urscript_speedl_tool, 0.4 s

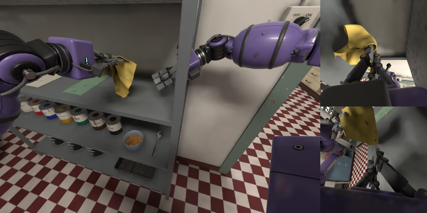R -8 222 441, -87 47 -14, 32 76 56, 0. L -170 133 435, 35 27 90, 10 -96 26, 0. Camera 1231, 0 62 78, 100 0 0

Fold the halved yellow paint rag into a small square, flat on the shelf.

speedl(in_tool([0.000, 0.000, 0.000, 0.00, 0.00, 0.00]), a=5) # right
rq_move(255) # right
speedl(in_tool([0.000, 0.000, 0.000, 0.00, 0.00, 0.00]), a=5) # left
rq_move(254) # left
